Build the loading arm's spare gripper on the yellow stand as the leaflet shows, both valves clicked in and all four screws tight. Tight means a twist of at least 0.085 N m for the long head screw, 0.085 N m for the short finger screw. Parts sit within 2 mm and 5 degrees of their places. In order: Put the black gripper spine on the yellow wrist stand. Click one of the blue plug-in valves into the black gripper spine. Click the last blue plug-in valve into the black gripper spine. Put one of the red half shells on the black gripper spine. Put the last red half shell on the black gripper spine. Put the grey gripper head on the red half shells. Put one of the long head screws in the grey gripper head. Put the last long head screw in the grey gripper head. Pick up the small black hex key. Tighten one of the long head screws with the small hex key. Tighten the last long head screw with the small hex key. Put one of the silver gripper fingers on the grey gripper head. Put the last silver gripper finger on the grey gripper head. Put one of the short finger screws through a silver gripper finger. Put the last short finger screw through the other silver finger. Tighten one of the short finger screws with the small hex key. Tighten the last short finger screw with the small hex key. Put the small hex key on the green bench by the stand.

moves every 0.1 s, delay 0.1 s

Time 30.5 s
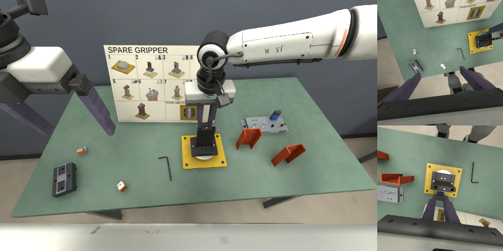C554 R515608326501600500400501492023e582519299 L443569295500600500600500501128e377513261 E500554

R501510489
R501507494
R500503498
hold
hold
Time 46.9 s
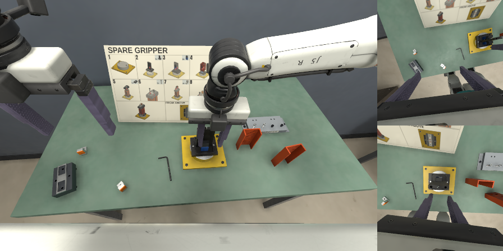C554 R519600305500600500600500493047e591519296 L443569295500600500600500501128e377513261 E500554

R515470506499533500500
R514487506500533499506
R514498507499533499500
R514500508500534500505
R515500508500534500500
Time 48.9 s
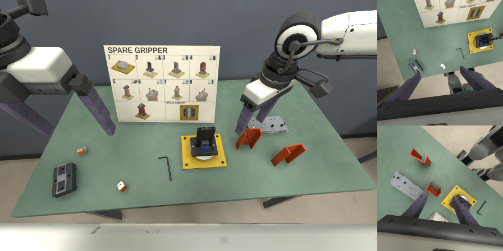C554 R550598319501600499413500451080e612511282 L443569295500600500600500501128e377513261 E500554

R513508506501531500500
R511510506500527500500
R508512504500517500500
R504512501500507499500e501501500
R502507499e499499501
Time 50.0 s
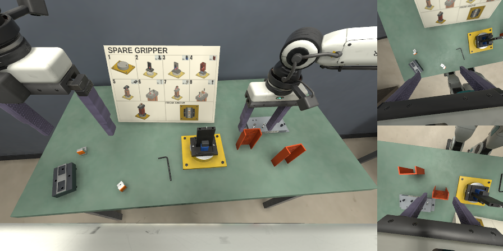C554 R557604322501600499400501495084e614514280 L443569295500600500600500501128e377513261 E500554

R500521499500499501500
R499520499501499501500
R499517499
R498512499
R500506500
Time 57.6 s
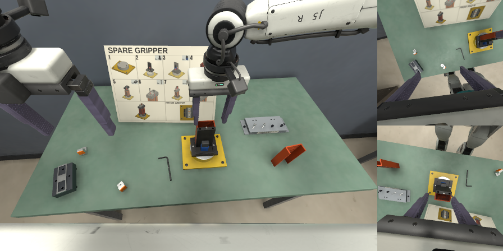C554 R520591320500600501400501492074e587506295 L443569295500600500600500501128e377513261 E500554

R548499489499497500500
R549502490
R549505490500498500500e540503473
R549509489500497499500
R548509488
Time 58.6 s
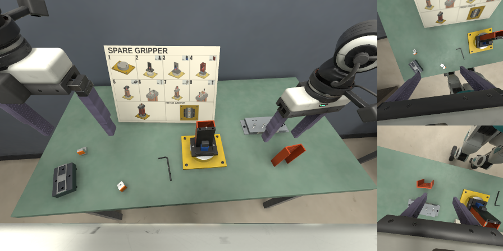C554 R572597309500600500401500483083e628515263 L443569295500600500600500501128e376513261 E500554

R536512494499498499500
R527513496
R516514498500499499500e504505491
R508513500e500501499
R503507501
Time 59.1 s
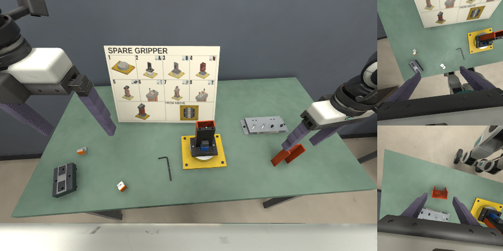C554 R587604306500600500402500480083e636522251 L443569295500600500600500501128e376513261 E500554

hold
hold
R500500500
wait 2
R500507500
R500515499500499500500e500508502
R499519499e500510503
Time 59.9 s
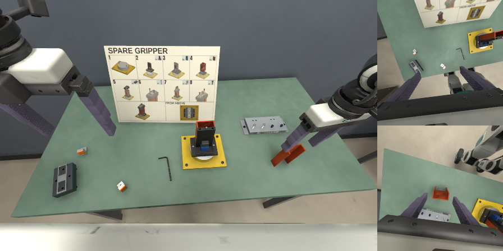C554 R587606306501600500402501480083e636522251 L443569295500600500600500501128e377513261 E500554

R499519500500499500500e500506503
R499516501
R500511500500499500500
R500505499
hold
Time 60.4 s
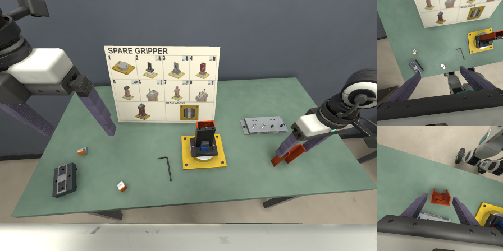C554 R587615306501600500402501479083e635525253 L443569295500600500600500501128e377513261 E500554

R500500500
R500500501500500500460
R500500500500500500460
R500500500500500500460
R500500500
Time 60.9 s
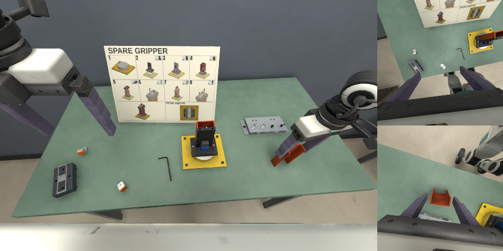C554 R587616306501600500402501478075e635525253 L443569295500600500600500501128e377513261 E500554

R500500500500500500460
R500500500500500500490
R500499500500500500490
R499491500500500500490
R499483499
R500482499
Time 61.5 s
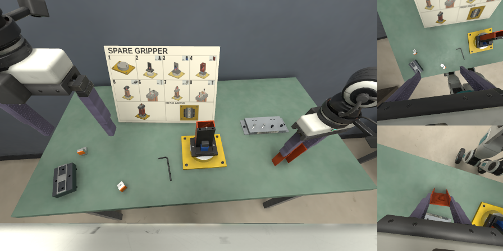C554 R587613306501600500402501478057e635525252 L443569295500600500600500501128e377513261 E500554

R500486499
R500492500
R500497500
hold
hold
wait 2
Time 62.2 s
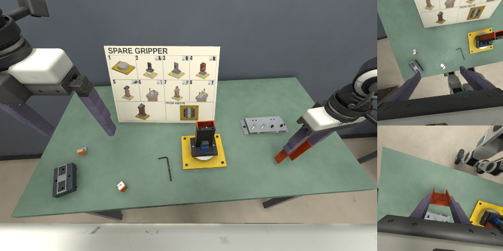C554 R587608306501600500402501478057e636524251 L443569295500600500600500501128e377513261 E500554

R492497500500489500500
R483494500500478500500
R476492500500472500500
R473491500500469501500e491489517
R472490499500467501500
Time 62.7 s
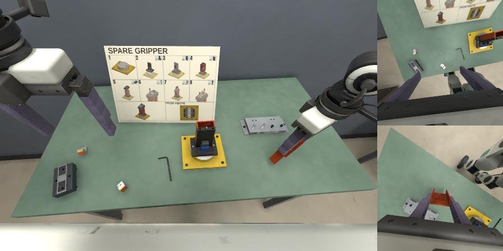C554 R579605306501600500415501447057e634523255 L443569295500600500600500501128e377513261 E500554

R473489498500467500500
R473489498500467500500
R473490500500467501500
R473489500500467501500
R472489500500467500500
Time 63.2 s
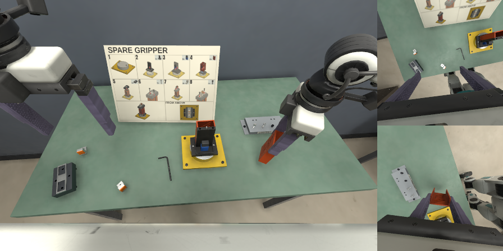C554 R564599305500600500462501407057e628517265 L443569295500600500600500501128e377513261 E500554

R472489500500467500500e481487521
R472490500500467500500e481488520
R473490500500467501500
R473491499500467501500
R473491499500467500500
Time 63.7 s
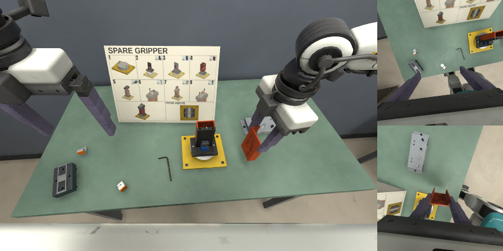C554 R549594304500600501525501403057e619513276 L443569295500600500600500501128e377513261 E500554

R473491500500467500500
R473491500500467500500
R473491500500467500500e479493515
R474491499500467500500e478493514
R473492499500467501500e478496513
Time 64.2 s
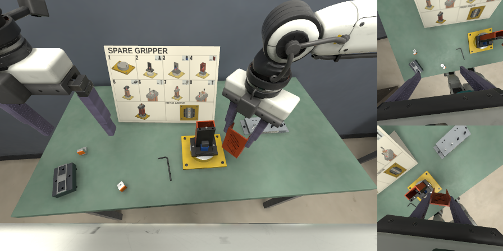C554 R534589304500600501577500436057e607510285 L443569295500600500600500501128e377513261 E500554

R473494499500467501500
R473496499500467500500
R474499499500467500500
R475504499501469500500
R484517500501480501500
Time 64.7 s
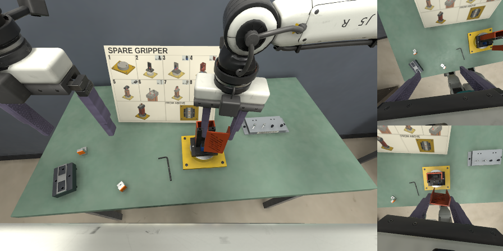C554 R520587303500600500600500494057e595509292 L443569295500600500600500501128e377513261 E500554

R493527503500491501500
R499526510e494512505
R500518517
R499513516501500500500
R498513511
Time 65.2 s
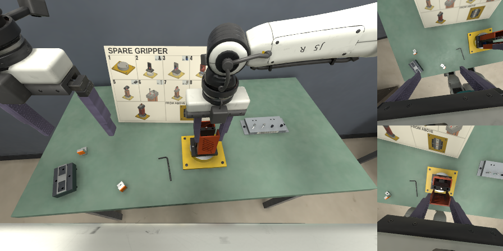C554 R517598308499600500600501507057e590515296 L443569295500600500600500501128e377513261 E500554

R499508505
R500502501
hold
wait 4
R500500501
R499501503499500500500
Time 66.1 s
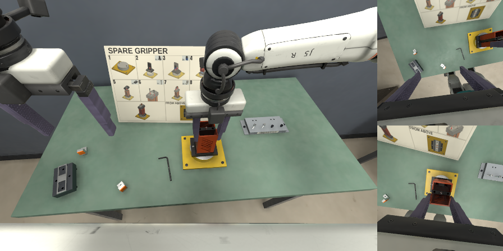C554 R516601310499600501600501507057e589518297 L443569295500600500600500501128e377513261 E500554

R499501504
R499501502
R500503501
R500504500
R500505501
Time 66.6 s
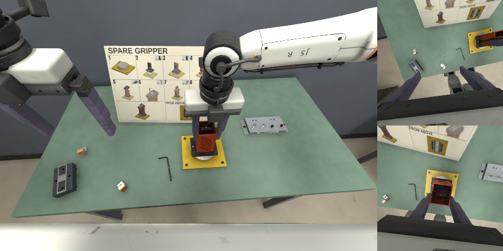C554 R516602311499600500600501507057e588518297 L443569295500600500600500501128e377513261 E500554

R499506501
R499506501
R500504501
R500500500500500500500
hold
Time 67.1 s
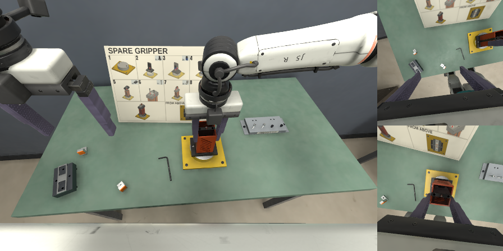C554 R516604311500600500600500507057e588519297 L443569295500600500600500501128e377513261 E500554

hold
hold
hold
hold
R500500501500500500517
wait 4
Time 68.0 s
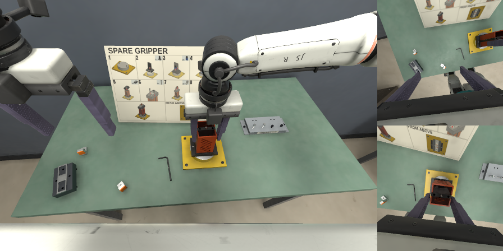C554 R516604311500600500600500507074e588519297 L443569295500600500600500501128e377513261 E500554

hold
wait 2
R500488500 L492508499500498500496
R501475500 L483517498500496500489
R508468500 L475526496500494500500
R518470500500501500500 L471532495500492500482
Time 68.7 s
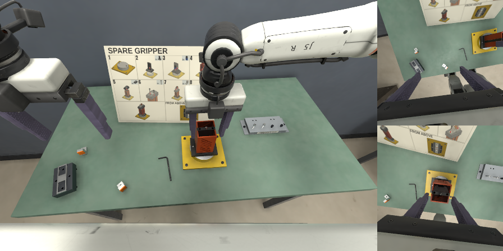C554 R517597311500600500600500507074e588517297 L438574294500600500600500505128e374516258 E500554

R533481498499503500500 L469535494500491500500
R545494496499503500500 L467537494500491500491
R552504496500503500500e544503474 L467538494501491500500
R554509496500504499500e543506471 L467537494501491501493
R554510497500504499500e541509468 L465538494500491501500
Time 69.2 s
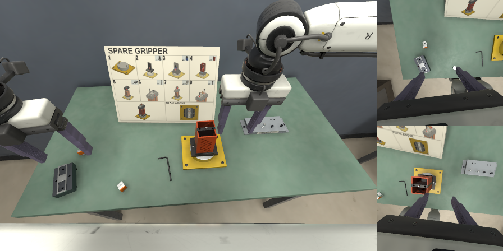C554 R538591310499600500600501502074e606514287 L421595291501600500598499521095e367527240 E500554

R554511499499504500500e537510466 L464539494500491501493
R553510498499503500500 L465538493500491501500
R553509495500503499500 L468536493501491500495
R552509495500504499500 L474532494501493500500
R551509497500504499500 L480527495500495501500
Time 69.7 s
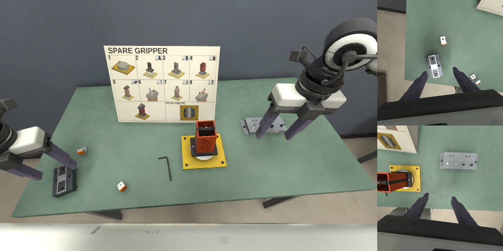C554 R567597309499600500600501496074e627520267 L402615287501600500593499537084e365532224 E500554

R545508498500503499500 L488521498500497501500
R537506498500503499500 L495516500
R527504498 L499509501
R519502499500501499500 L500503500
R510500500
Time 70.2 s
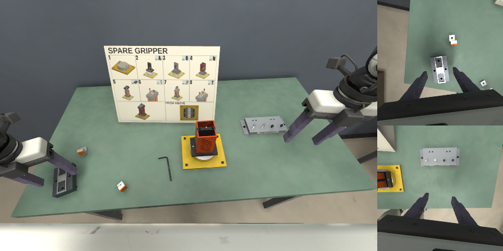C554 R588600307499600500600501491074e636525251 L398624286500600500591500541084e365532223 E500554

hold
R500500500
R500500500
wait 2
L499507501
L498515501
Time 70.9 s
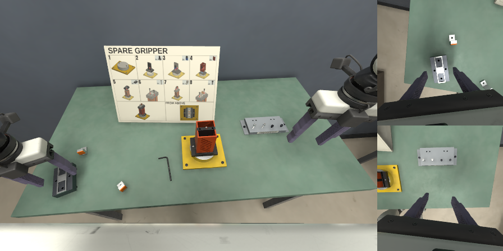C554 R589600307500600500600500490074e636526249 L398624286500600501591500541084e365532223 E500554

L499518501
L501518501
L501515501
L500509501
L500504500
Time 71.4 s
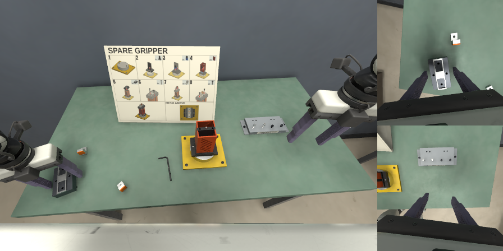C554 R589600307500600500600500490074e636526249 L398633287500600500591500540084e365533227 E500554

hold
L500500500
L500500500500500499460
L499500500500500499460
L499500500500500500460
L500500500
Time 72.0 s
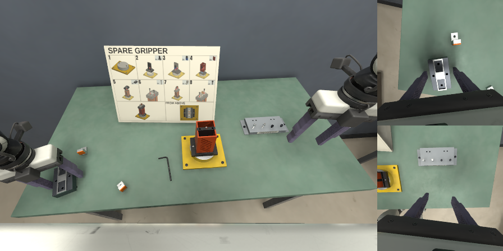C554 R589600307500600500600500490074e636526249 L398634287501600500591499541084e365533227 E500554

L501500500500500500460
L500500500500500500460
L500499500500500500490
L500492500500500500490
L501484500500500500490
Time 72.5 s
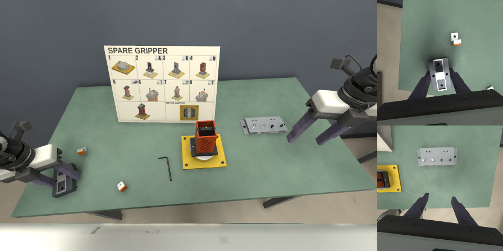C554 R589600307500600500600500490074e636526249 L398633287500600500591500541058e365533227 E500554

L501481501
L500484499
L499491500
hold
L500499500
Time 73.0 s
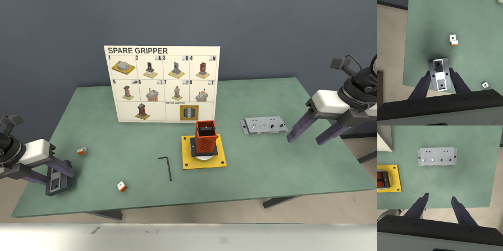C554 R589600307500600500600500490074e636526249 L398627287500600500591499541058e365532224 E500554

hold
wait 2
L511493504
L523488509500502500500
L535484515500503500500
L542482517500503500500e504496540
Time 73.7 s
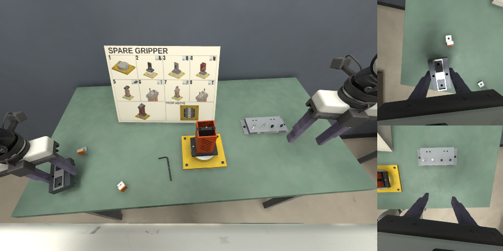C554 R589600307500600500600500490074e637526250 L403624288500600500592500540058e365532228 E500554

Re499498500 L545481517500504500500e508492543
L544481515500504500500
L545481513500504499500
L547480512500504499500
L549480511500504500500
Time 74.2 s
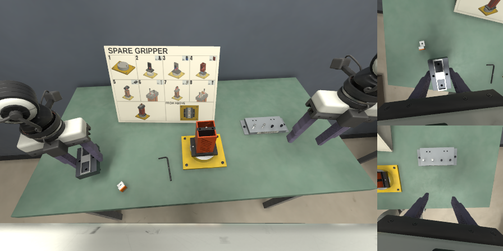C554 R589600307500600500600500490074e636526249 L426615297500600500594500533058e370529251 E500554

L550481511500505500500e525488545
L550482511500505499500e530487543
L549483510500504499500e533489540
L548482510501504499500e535489536
L548481510501504499500
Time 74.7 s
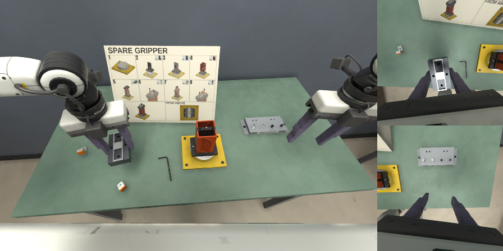C554 R589600307500600500600500490074e636525249 L453605303500600500597500525058e385523275 E500554

L548480510500504499500
L548480509500504500500
L547480508500504500500
L548481509500504499500
L549482511501504499500e544490517
